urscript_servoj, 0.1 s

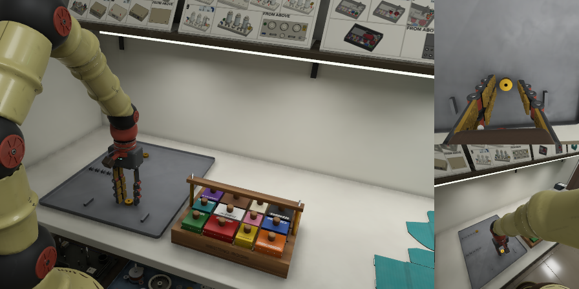R joints -34 -3 38 104 0 41 9, 408 256 894, 0 0 -100, 42 -91 0, 42. Torso joints 146. Base. Camera -55 -549 1545, 65 61 -45, 71 -70 6
servoj([-0.5969, -0.0549, 0.6704, 1.8139, -0.0064, 0.7093, 0.1648])
rq_move(173)
set_torso([0.146])
set_base([0.000, 0.000, 0.0000])

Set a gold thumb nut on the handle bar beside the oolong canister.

servoj([-0.5965, -0.0505, 0.6744, 1.8128, -0.0055, 0.7018, 0.1644])
